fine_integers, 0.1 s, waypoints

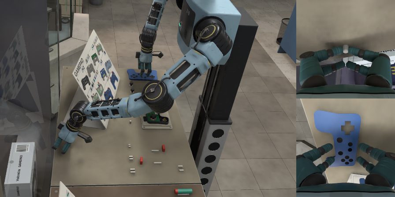R 198 -325 29, 1 0 -100, -1 100 0, 54, tips 19 -35 118, 19 35 118, -19 35 118, -19 -35 118. L 600 218 2, 35 -13 -93, 34 94 0, 8, tips 19 12 109, 19 -12 109, -19 -9 106, -19 9 107. Base. Camera 520 1326 1069, -18 -79 -58, -98 13 12
19820,-32537,2923,-165,31357,38,5387,1859,-3484,11760,1857,3523,11783,-1857,3483,11756,-1857,-3512,11767,59967,21760,241,4823,27194,-908,754,1859,1174,10868,1857,-1200,10871,-1857,-866,10643,-1857,873,10651,0,0,0

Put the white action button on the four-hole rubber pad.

19806,-32574,2939,-253,31310,-54,5328,1858,-3499,11764,1857,3480,11739,-1857,3553,11713,-1857,-3554,11771,59884,21711,467,4735,27328,-805,0,1859,907,10710,1857,-752,10602,-1857,-811,10669,-1857,938,10679,42,57,0
